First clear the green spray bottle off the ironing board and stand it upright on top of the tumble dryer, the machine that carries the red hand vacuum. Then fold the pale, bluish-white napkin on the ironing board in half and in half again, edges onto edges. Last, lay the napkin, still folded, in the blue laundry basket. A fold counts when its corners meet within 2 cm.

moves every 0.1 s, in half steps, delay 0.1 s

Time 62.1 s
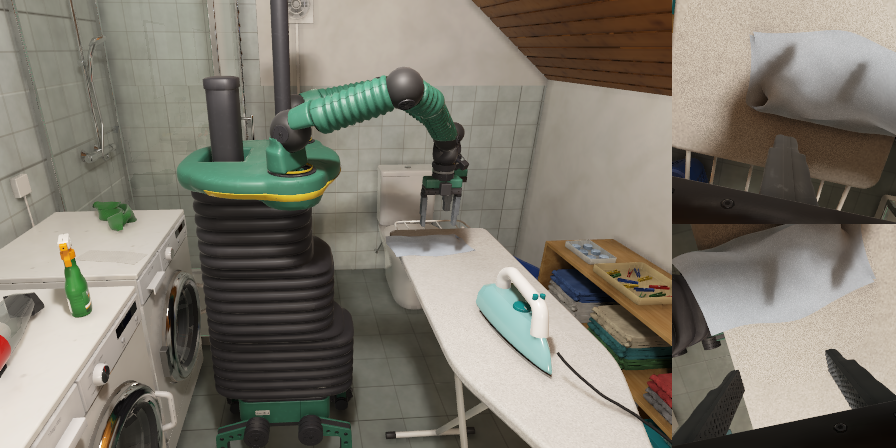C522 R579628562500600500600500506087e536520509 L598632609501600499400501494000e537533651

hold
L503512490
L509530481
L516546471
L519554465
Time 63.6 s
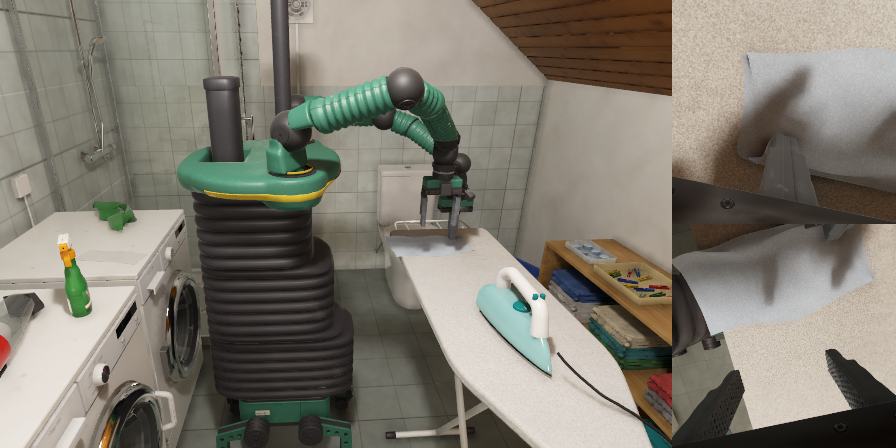C522 R579628562500600500600500506087e536520509 L603658600500600500400500494000e541555636

L498496502
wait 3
L498498502
L498500502
hold
L496500500
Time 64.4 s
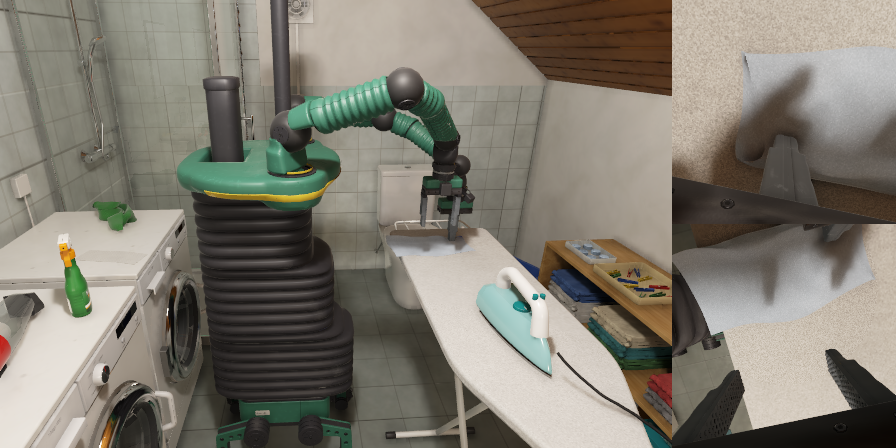C522 R579628562500600500600500506087e536520509 L603658600500600500400500494000e541555636

hold
L496500500
L498500502
L504498506
L511498511
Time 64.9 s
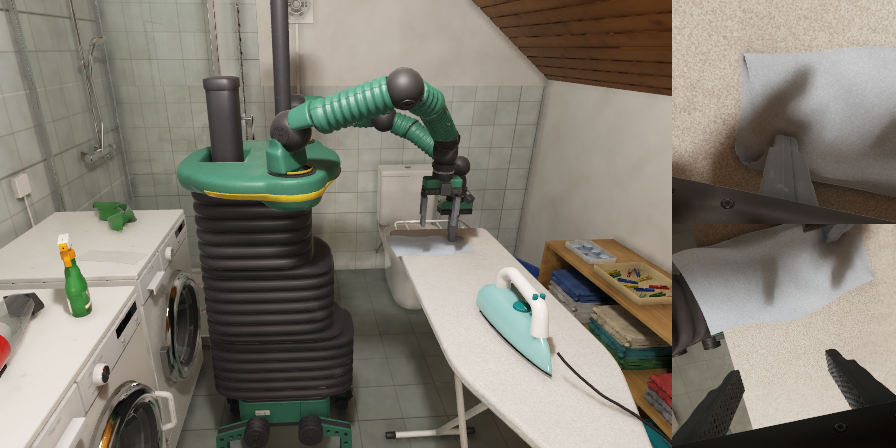C522 R579628562500600500600500506087e536520509 L603659600500600500400500494000e541556635

L513498513
L513498513
L513498513
L513500513
L513498513
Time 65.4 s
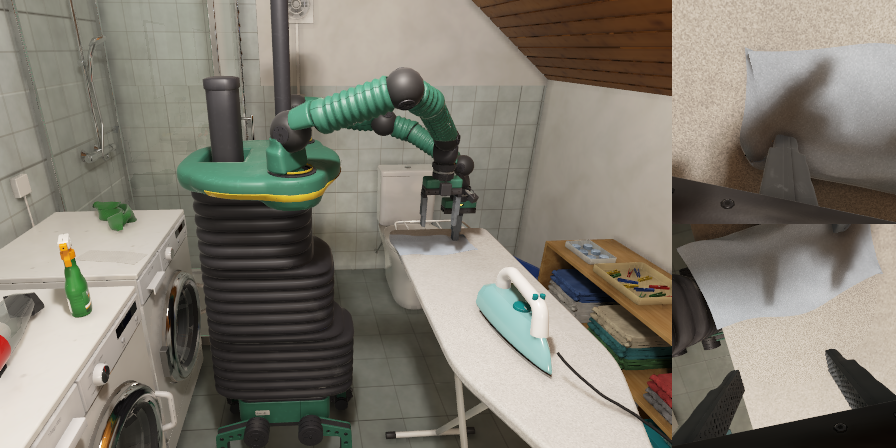C522 R579628562500600500600500506087e536520509 L607659603500600499400500494000e541559633

L511500513
L505500508
hold
hold
hold
L498478502
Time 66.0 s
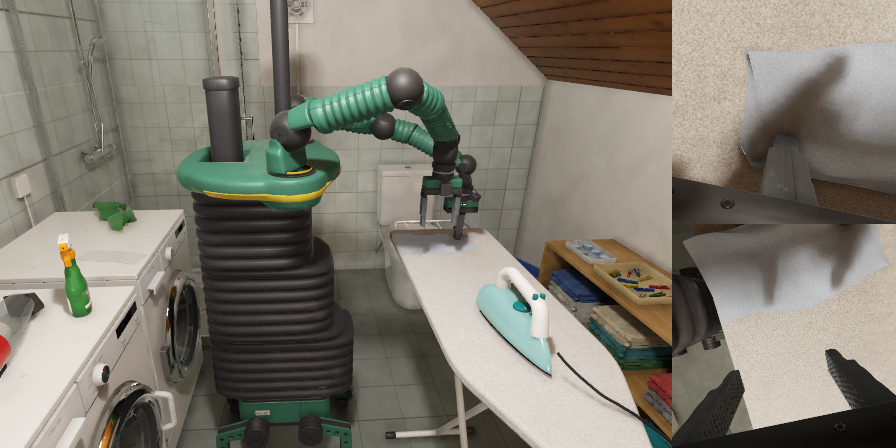C522 R579628562500600500600500506087e536520509 L609659605500600499400500494000e540562630

L496458504
L487436507502498500500
L475424514
L456420525500500500500
L441424536
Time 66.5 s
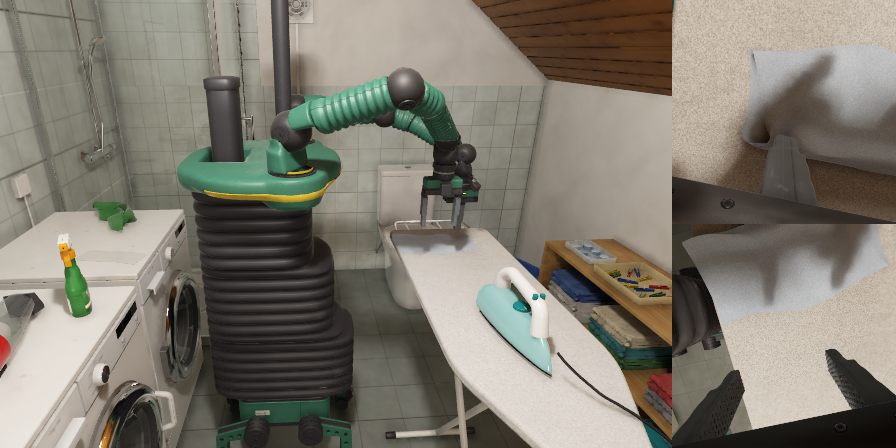C522 R580628562500600500600500506087e536520509 L608647606501600501400501493000e541549638

L437432537e477428572
L443442534
L456456525
L471470516
L483482507
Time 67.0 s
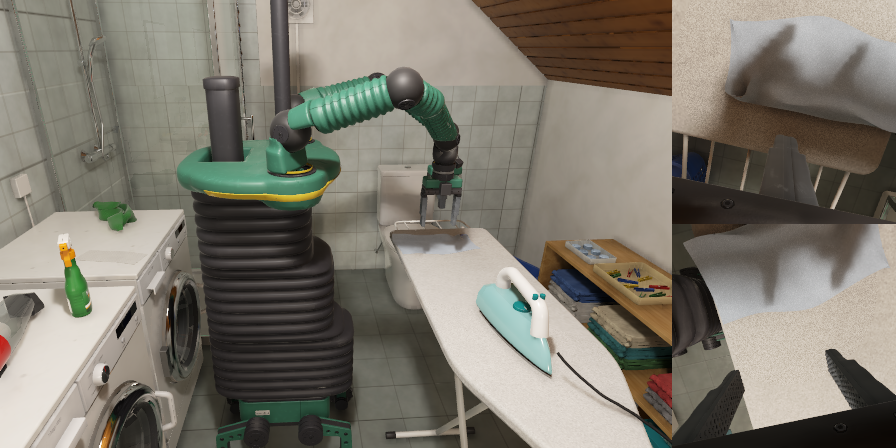C522 R579628562500600500600500506087e536520509 L593631615502600500400502493000e534528657

hold
hold
hold
hold
hold
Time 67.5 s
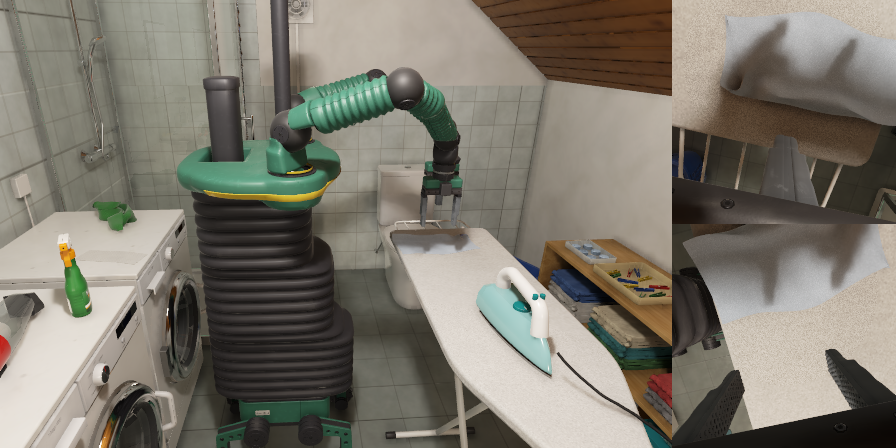C522 R579628562500600500600500506087e536520509 L592630616500600500400500493000e534527657

L498498498
hold
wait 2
R493506518500500498491 L500496506
R489514539502500498472 L501496512
R483524561504500498500 L501496516
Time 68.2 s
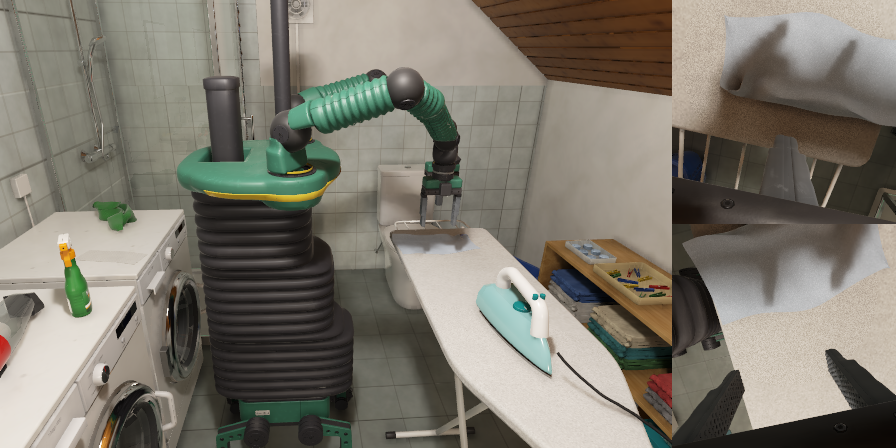C522 R579628563500600500600500506081e537520510 L592630616500600500400500493000e534528657

R480532577504500496470 L501498516
R477538587504500494500e522530556 L501498516
R477538591504500494471e520532558 L501498516
R477538591504500494500e517534563 L503496518
R477538587506500494478e515536563 L502496520
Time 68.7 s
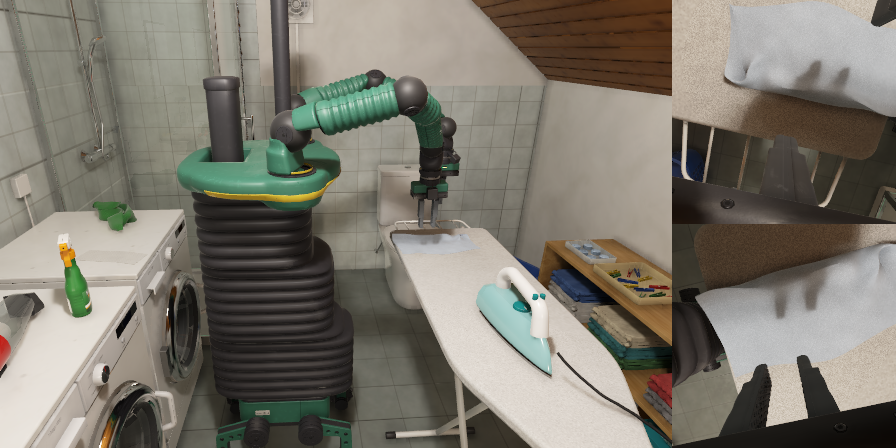C522 R575638584503600504600496506022e542526523 L593630620500600500400500493000e533528659

R479536573 L501496520
R484532557504498496500 L501496518
R489530535 L501498516
R495530518502500498500 L501498512
R496532506 L501496508
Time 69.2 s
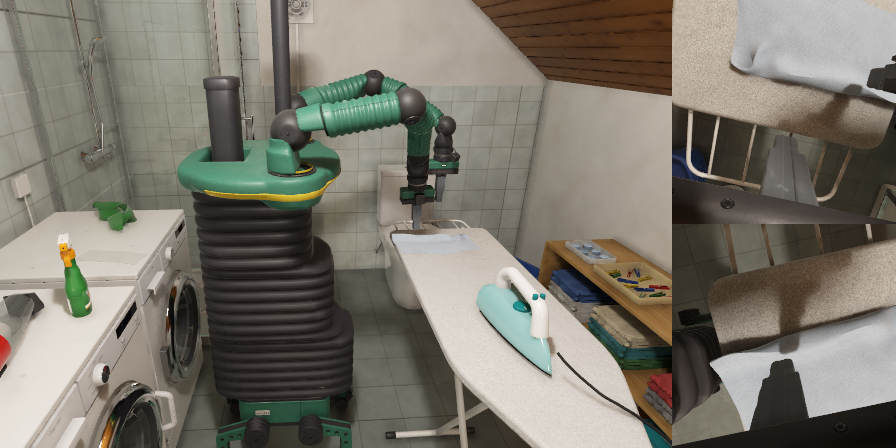C522 R571648601506600507600493507000e544534537 L594630626500600500400500493000e532528661

R498534498 L501496508
R498532498 L499496508
R498526498 L499496508
R498514498
hold
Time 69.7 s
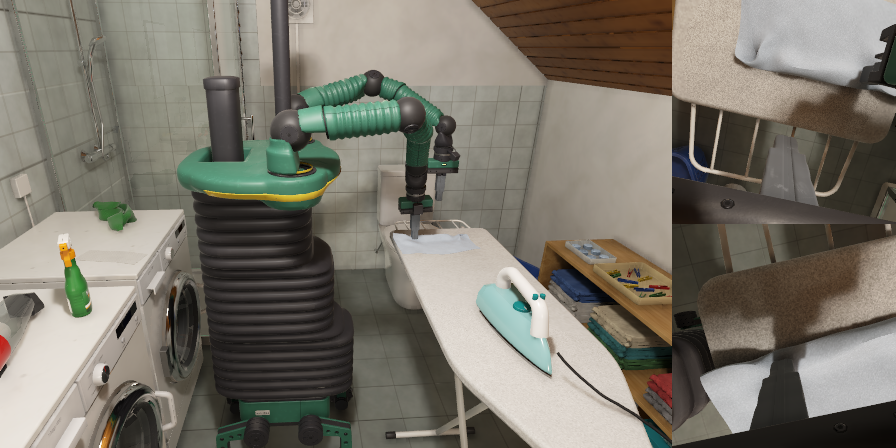C522 R570657602506600507600493507000e545540540 L595630629500600500400500493000e532528662

hold
hold
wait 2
R498496496
L498498496
hold
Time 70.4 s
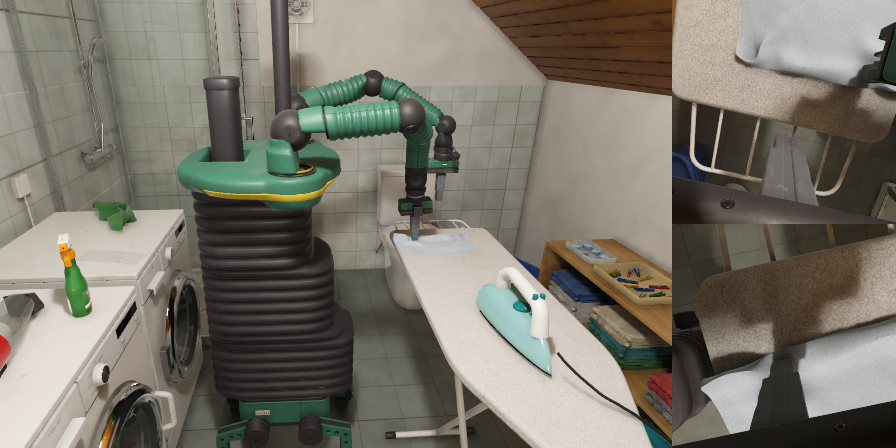C522 R570658602507600507600493507000e545540540 L595630629500600500400500493000e532528662

L496496498
hold
R498498498
R498500498
R498502498
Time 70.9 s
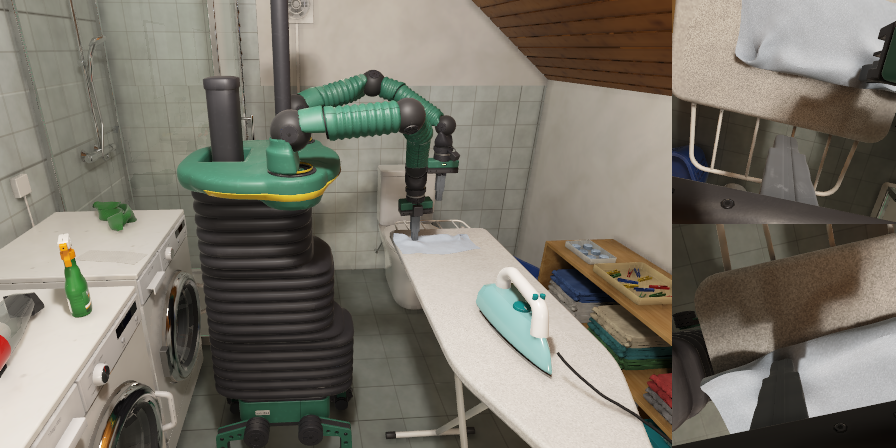C522 R570658602507600507600493507000e545540540 L595630628500600500400500493000e532528662

R498504498
R498504498
R498506498
L500498498
hold
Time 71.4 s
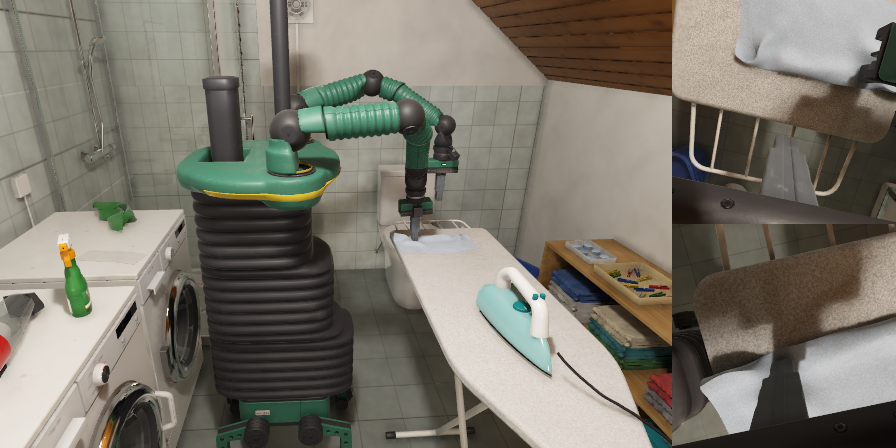C522 R570659602507600507600493506000e545540540 L595629628501600500400501493000e532528662

R498504498
R492504497
R486504497
R480506497
R476506496
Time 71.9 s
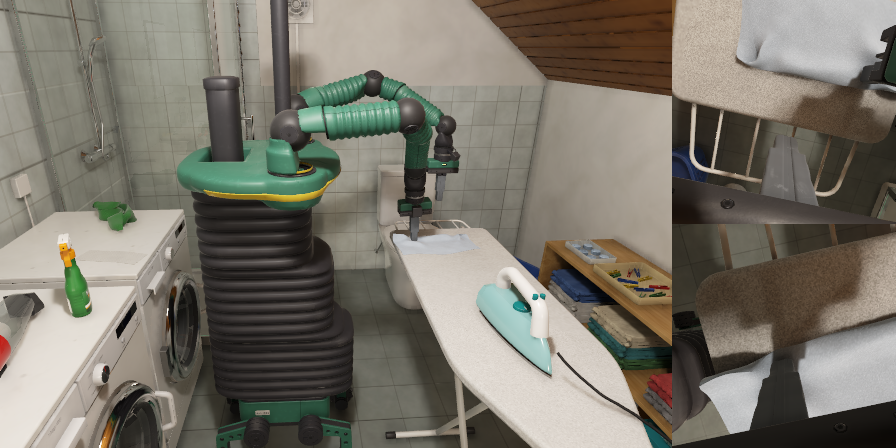C522 R570659602507599507599492507000e545540541 L595630628500600500400500493000e532528662

R474506496
R476506496
R478506496
R478506496
R482506497
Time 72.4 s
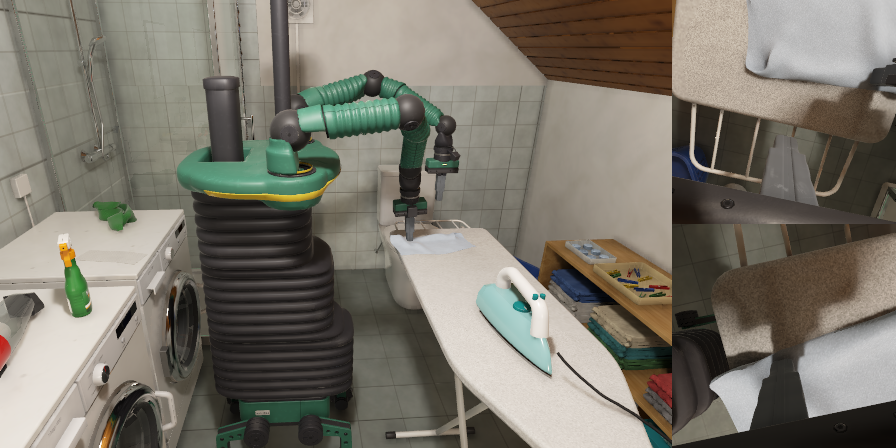C522 R566659602507599507599492507000e545538541 L595630628500600500400500493000e532528662

hold
hold
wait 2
L505508482500500498500
L517520463498500496500
L528532444496500494500
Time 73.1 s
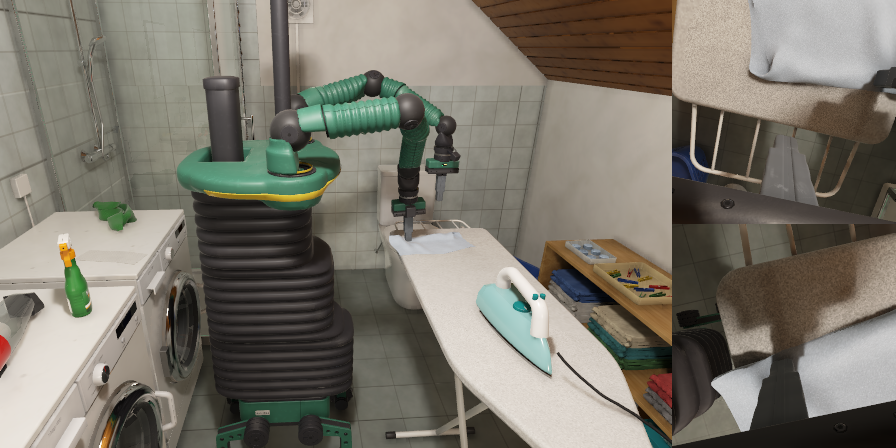C522 R565659602507599507599492507000e545537541 L596630627501600500400501493000e533529661

L535540430497500492500e528550454
L538546423497500490500
L538546425497500488500
L531542440
L521536457498500494500
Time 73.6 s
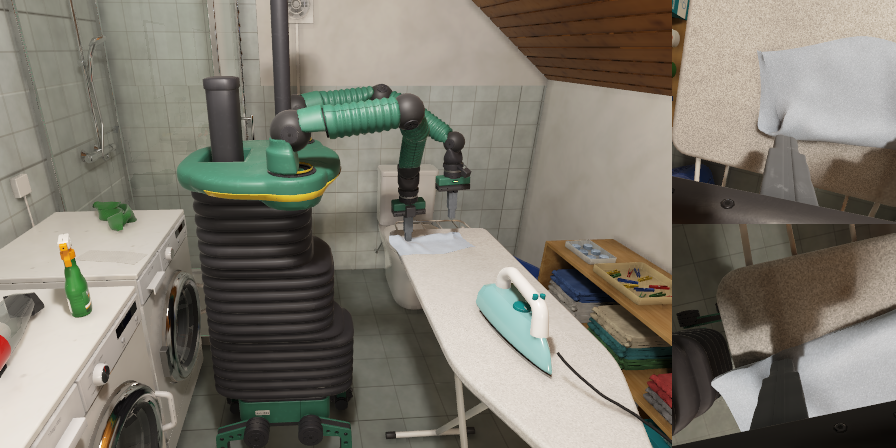C522 R564659602507599507599492507000e545537541 L606643608508600497401508493000e540543646

L512532475498500494500
L505530488
L500530496
L500530500
L498530500
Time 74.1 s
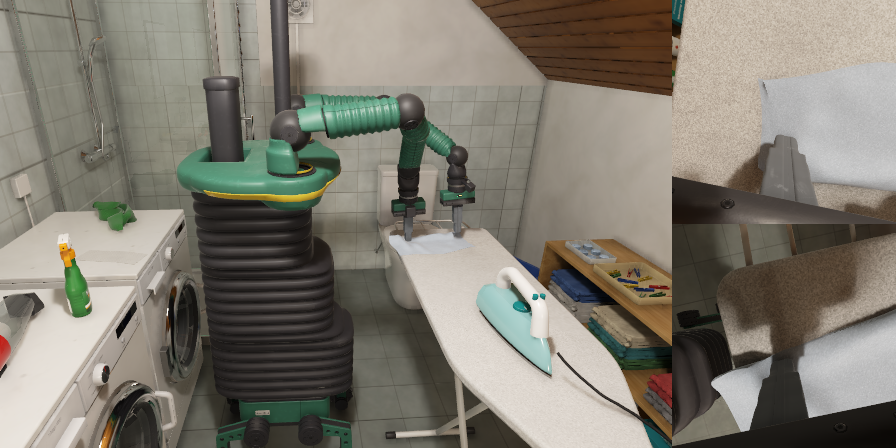C522 R564659602507599507599492507000e545537541 L609652603510599496401510493000e541549641

L498526500
L498514500
hold
hold
hold
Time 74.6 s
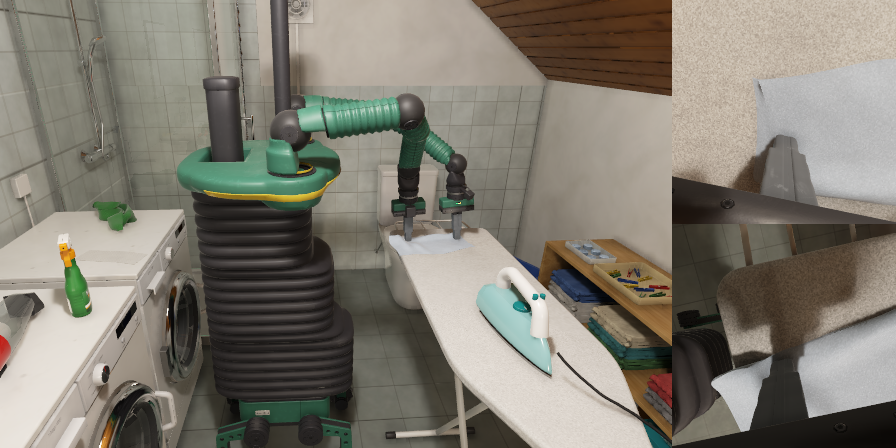C522 R564659602507599507599492507000e545537541 L609658603511599496401511493000e541553640

hold
hold
L498498500
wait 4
L498498500
hold
L498500500
L498500500
L498500500
L498500500
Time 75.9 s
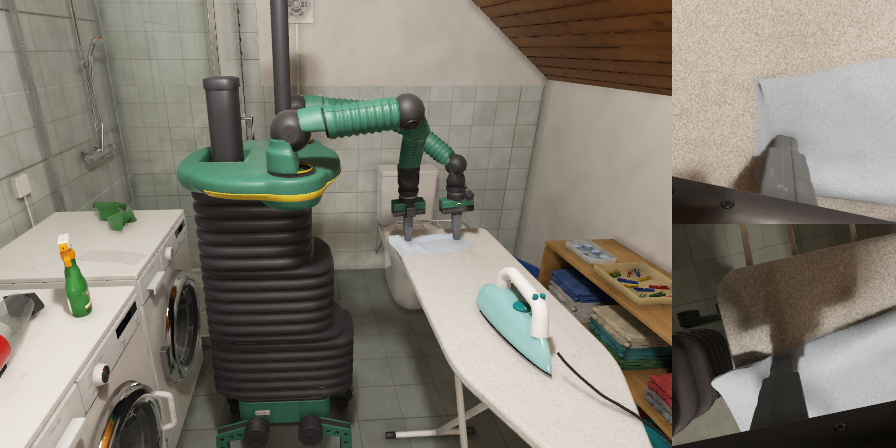C522 R564659602507599507599492507000e545537541 L609658603511599496401511493000e541553640

L498500500
L502500500
L508500501
L512500501
L514500501
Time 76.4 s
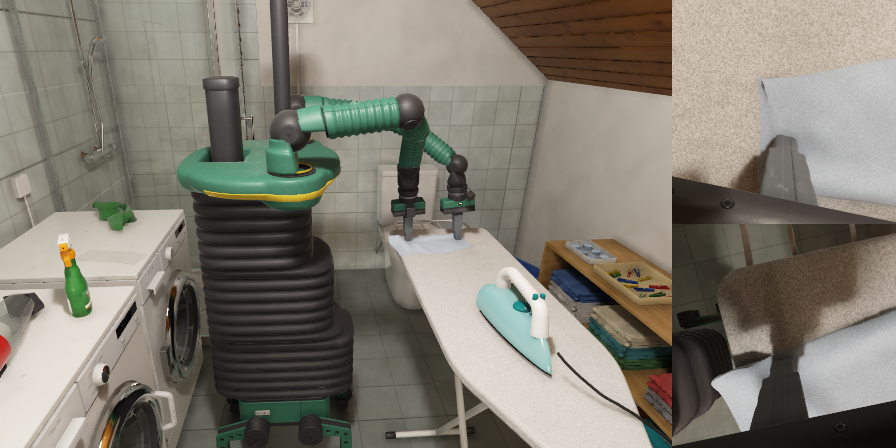C522 R564659602507599507599492507000e545537541 L610658604511599496401510493000e541554639

L516498501
L516498501
L516498499
L514498499
L514498501
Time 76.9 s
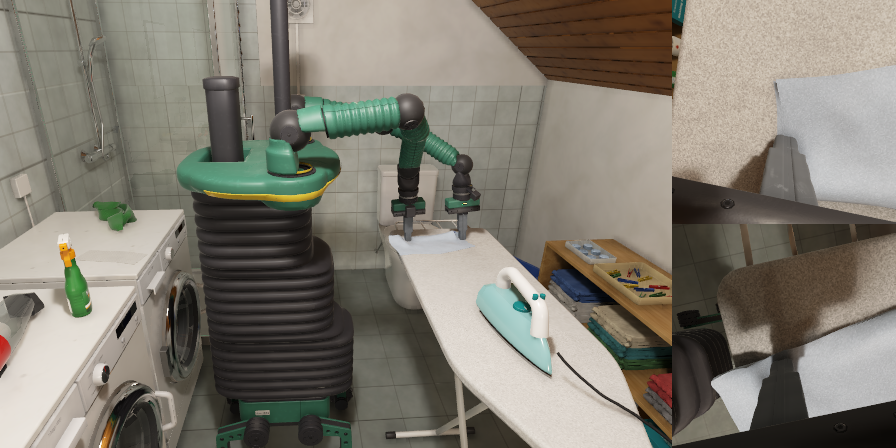C522 R564659602507599507599492507000e545537541 L614658604511599496401510493000e541558635

L514498501
L510498501
L504498498
L500498500
hold
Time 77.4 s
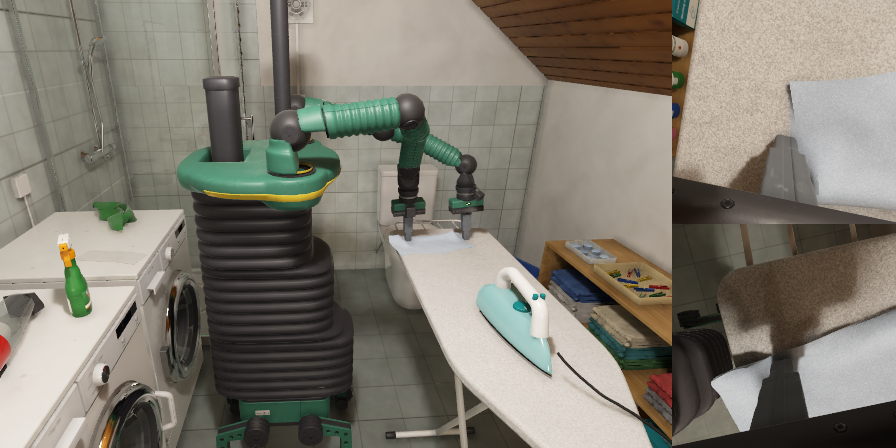C522 R564659602507599507599492507000e545537541 L617659604511599496401510493000e540563629

hold
L496480500
L496460500
L490440505
L477432510500502502500
R494504498 L456434525500502506500
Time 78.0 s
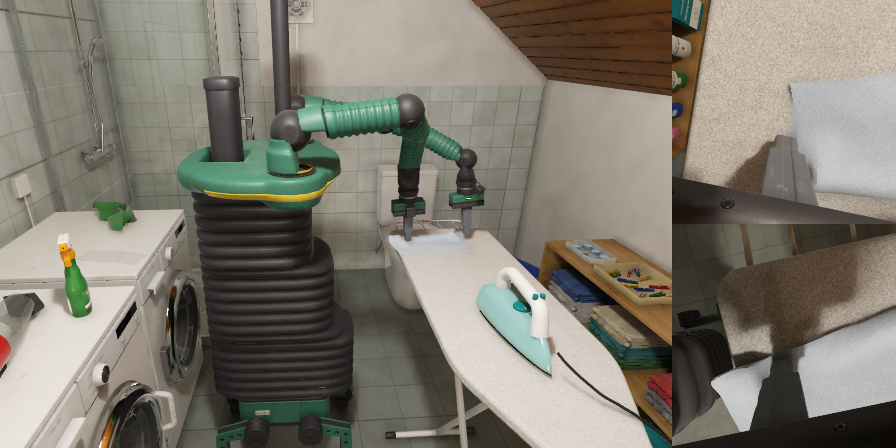C522 R564659602507599507599492507000e545537541 L617652604511599496401511493000e541555634

L437440535501500508500
R494506498 L427444543503500510500
L425446542503500510500e477440560
L433452537503500510500
L443458532503500510500
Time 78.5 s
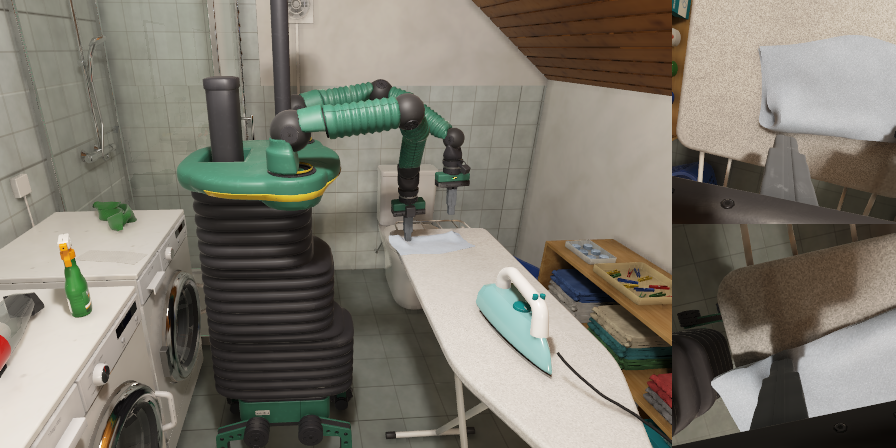C522 R564659602507599507599492507000e545537541 L600635615505600498400505494000e536531654

L456468525
L469478516502500506500
L483488507
hold
hold
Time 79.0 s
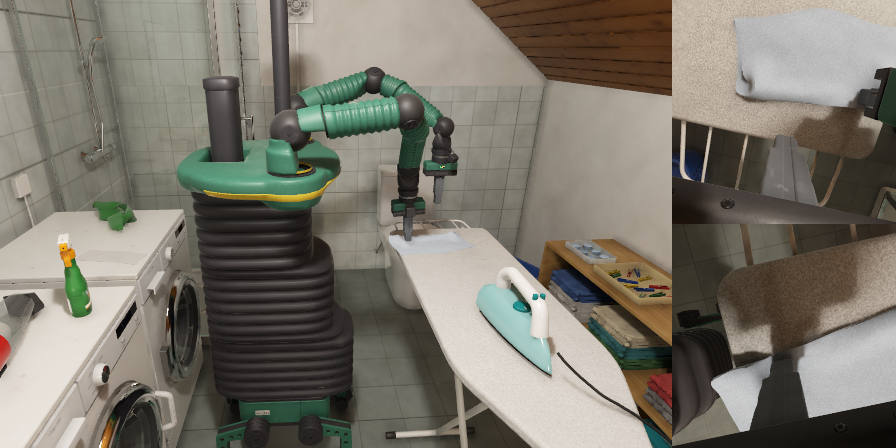C522 R564659602507599507599492507000e545537541 L592629620501600500400501494000e533526658

hold
hold
hold
L507512492500500498500
L517530485500500496500
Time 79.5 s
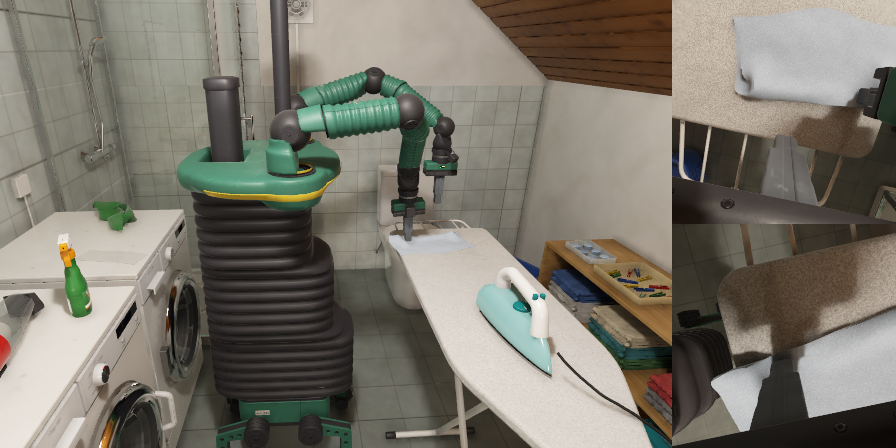C522 R564659602507599507599492507000e545537541 L592630620500600500400500494000e533526658

L528548478500500494500
L536560473501500492500
L534560474501500492500
L528552480501500492500
L517542487
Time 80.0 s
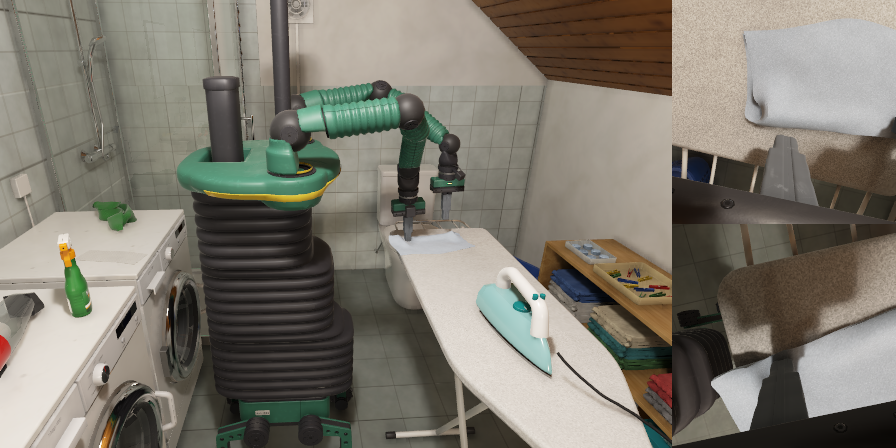C522 R564659602507599507599492507000e545537541 L601646613506600500400506494000e539539649

L509536493500500496500e507536488
L502534496e505532492
L500532500e505530492
L500530500e503526492
L498526498e502526494
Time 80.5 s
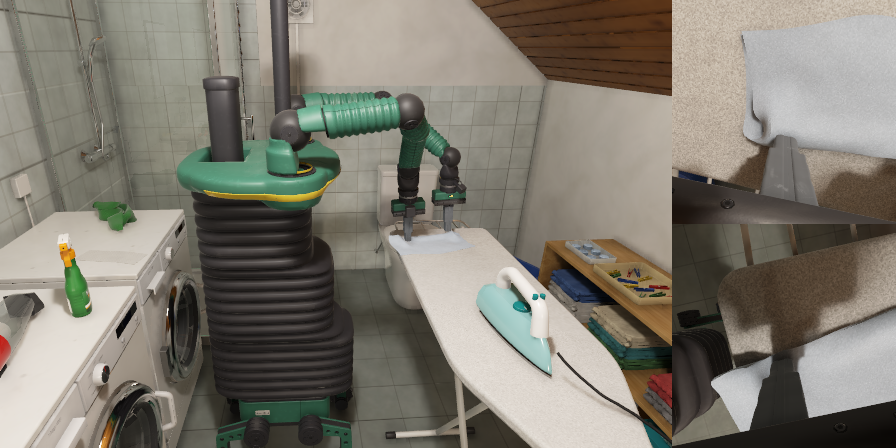C522 R564659602507599507599492507000e545537541 L602655613507600500400507494000e540545647

L498514498
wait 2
R494504496
L498498500
hold
R496506498 L498498500
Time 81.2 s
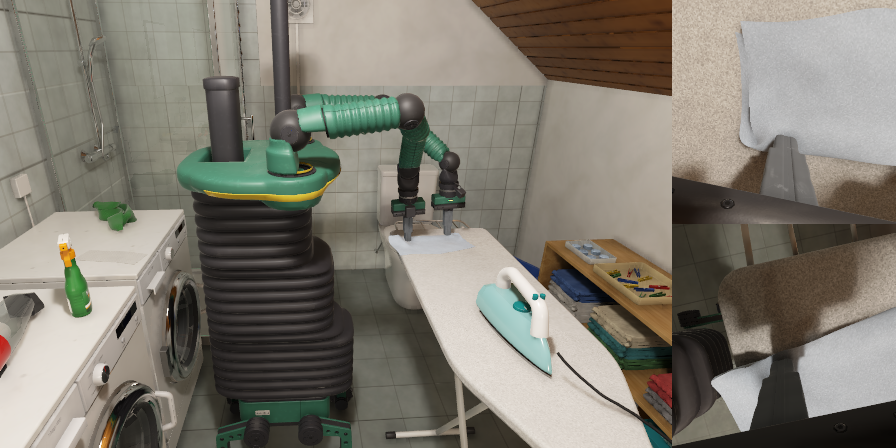C522 R564659602507599507599492507000e545537541 L602658613507600500400507494000e540548647

hold
L498500500
hold
L500502500
hold
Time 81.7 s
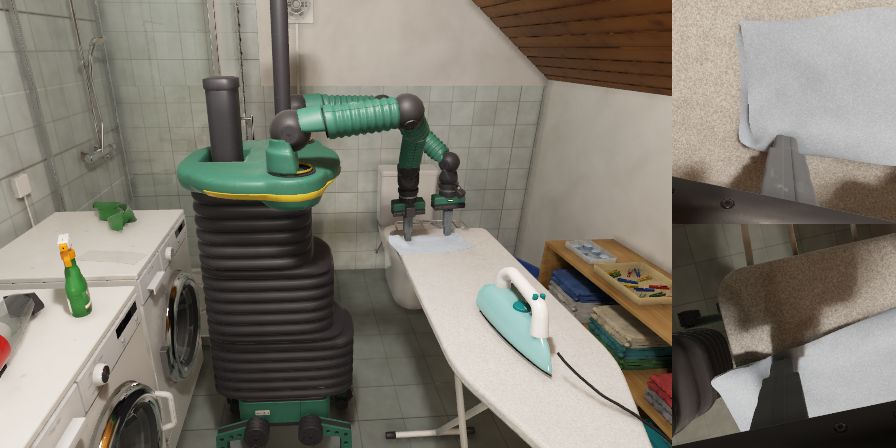C522 R564659602507599507600493507000e545537541 L602658613507600500400507494000e540548647

L506500500
L512498503
L514498503
L516498503
L516500503
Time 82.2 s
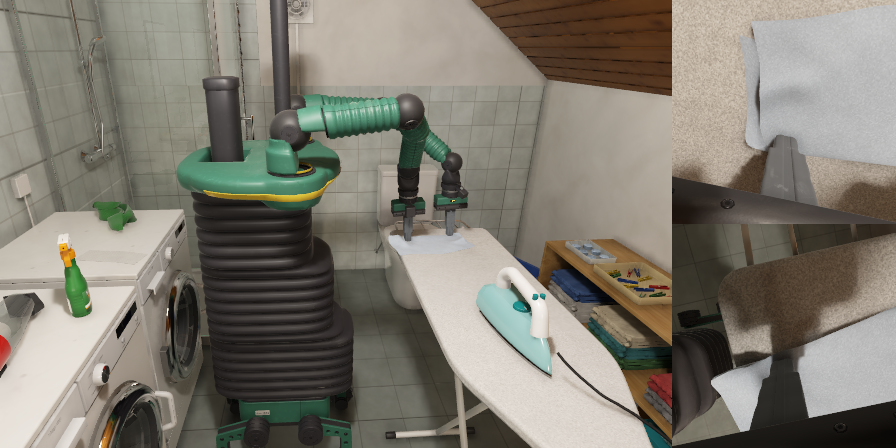C522 R564659602507599507600493507000e545537541 L605658613507600500400507494000e540550645

L514500505
L516500505
L518500505
L518500505
L518500505
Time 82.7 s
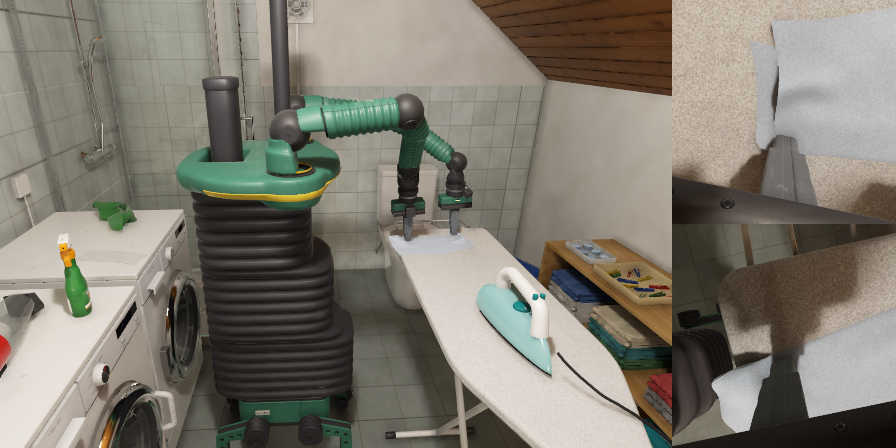C522 R564659602507599507599492507000e545537541 L609658614507600500400507494000e540554643

L518500505
L518500505
L516500505
L516500505
L510502503
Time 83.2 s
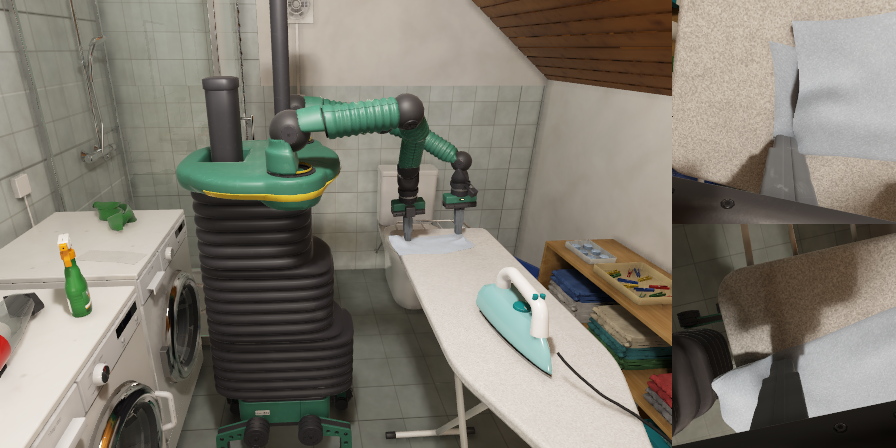C522 R564659602507599507599492507000e545537541 L613658616507600500400507494000e541558639

hold
hold
hold
L504500494500504498500
L505500488500508498500
L503500484500508498500
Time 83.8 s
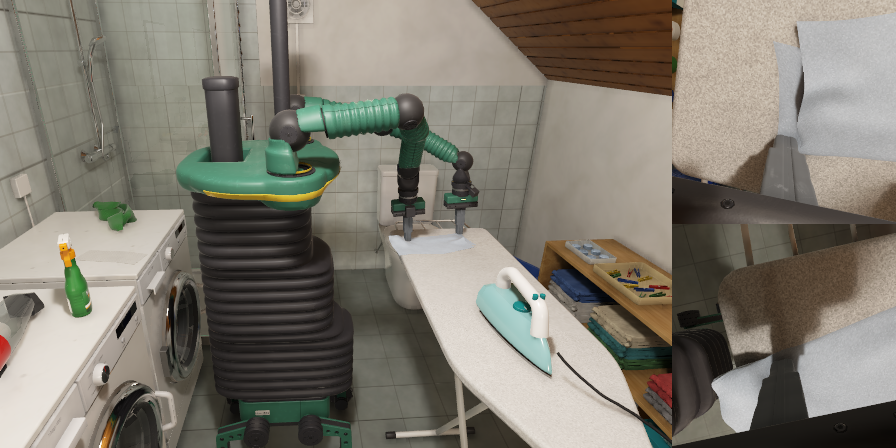C522 R564659602507599507599492507000e545537541 L614658616507600500400507495000e540560636

L501500482500508498500
L501500480500508500500
L501500480500510500500
L499502480500510498500
L499500482500508498500
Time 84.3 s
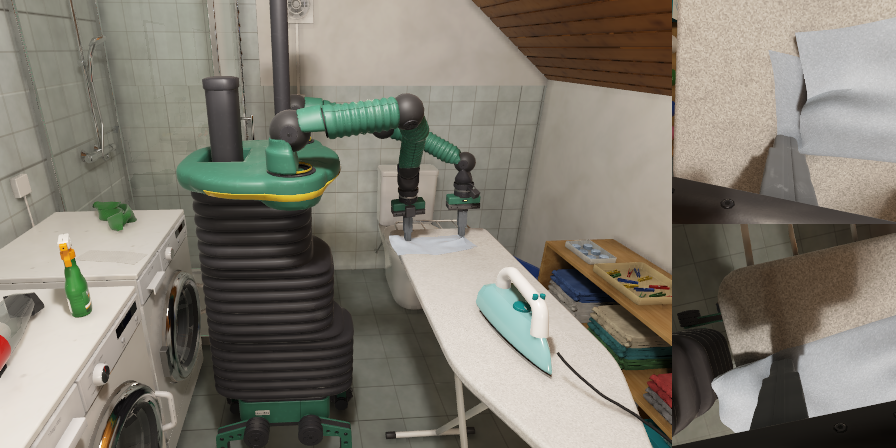C522 R564659602507599507599492507000e545537541 L615658611507600500400507503000e540562632

L499500482500508500500
L499502482500508500500
L499500486
hold
hold
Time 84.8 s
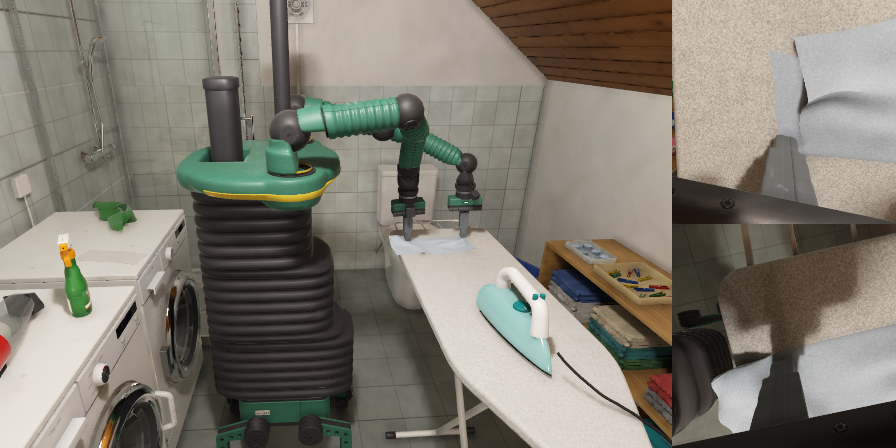C522 R564659602507599507599492507000e545537541 L616658608507600500401507510000e540563629

hold
R496486496 L496478498
R496464494500500500510 L494454498500500500513
R503440486500500500500 L478432504500498500500
R510428473498500502528 L451424510498496502536
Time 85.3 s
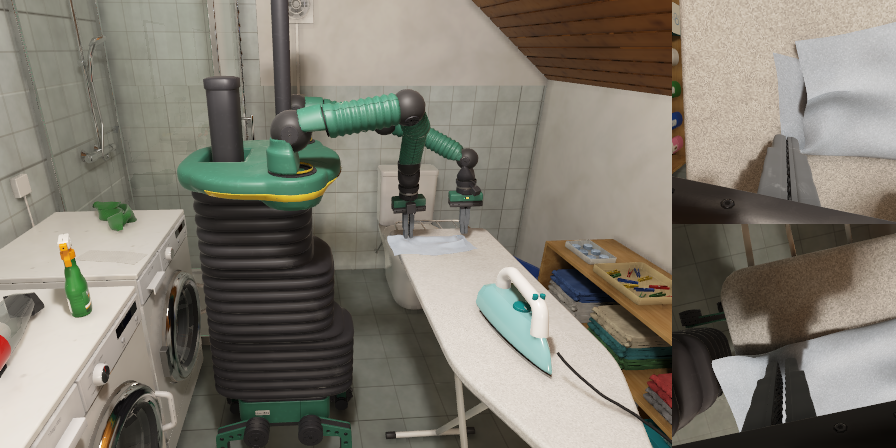C522 R564654601507599507600493507010e544534540 L615652607507600500401507510008e541558632

R522430449496500504500e494468445 L422430520498492504500
R531438432496500506535 L404442525500490506532
R536442420495500508500 L398448526499490508500e469418568
R538444419494500506531 L398450526499488508529e463426559
R534450424494502506500 L402452525499488508500e462434549
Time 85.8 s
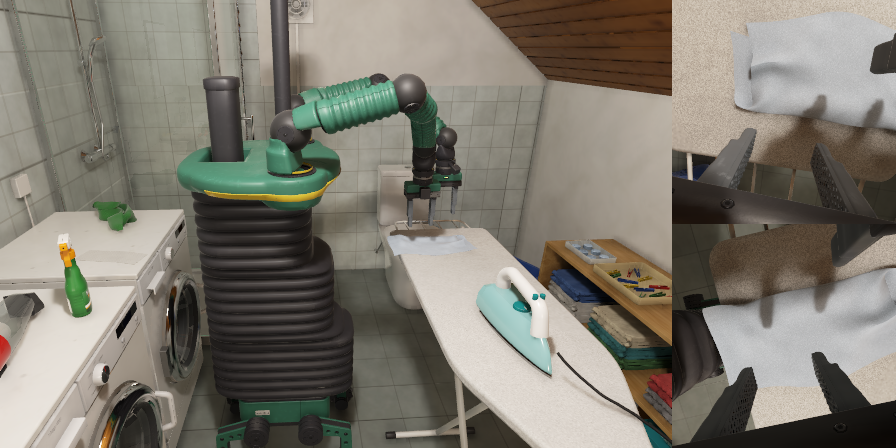C522 R572637585503600504600497507067e542524526 L594636614505600499400505501067e536531652

R529456436496502506514 L412456524499490508514
R522466451496500504500 L433466517500492506500
R515476467 L453476511
R507488482 L476488504500498504500
R502496494 L492496501
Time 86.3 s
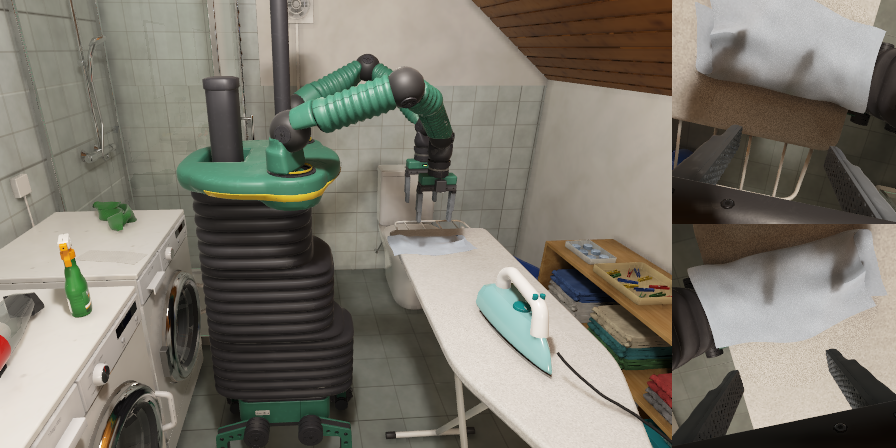C522 R578628572500600501600500507088e539520517 L576627619502600500400502494088e527515661

L498498500
R498498500
hold
hold
L487510489500500500483
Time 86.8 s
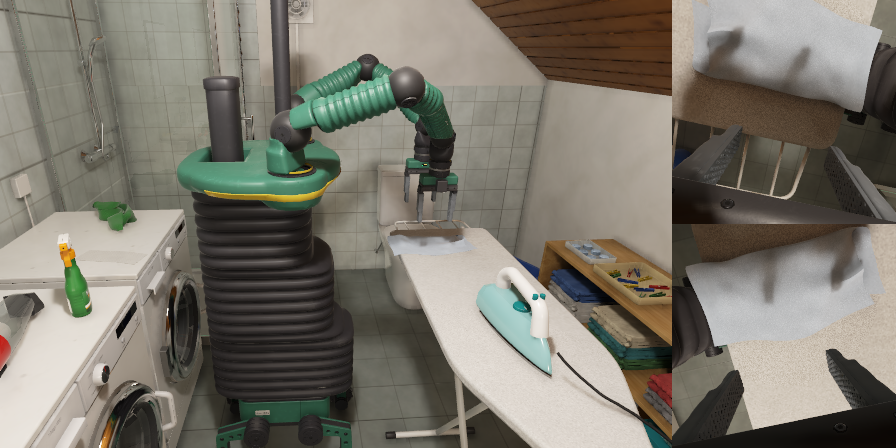C522 R579628571500600500600500507088e538520517 L576628619500600499400500494088e527515662

L476528476500500500460
L463546463500500500460
L455556453500500500460e524524470
L453560452500500500460e527530466
L457558457500500500460e525528466
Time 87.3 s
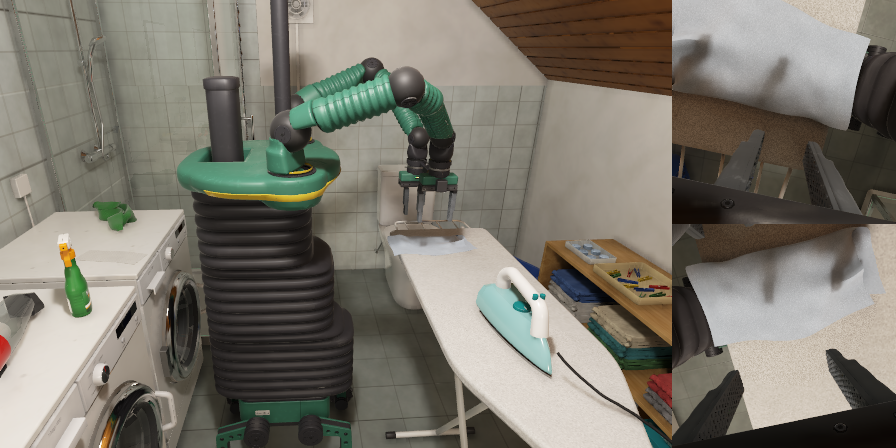C522 R579628571500600500600500507088e538520517 L568639610500600500400500494036e530518657

L468550470500500500471e520528471
L481542483e518530477
L491540491e515532487
L494538498500500498500e513532491
L498536500e511528491
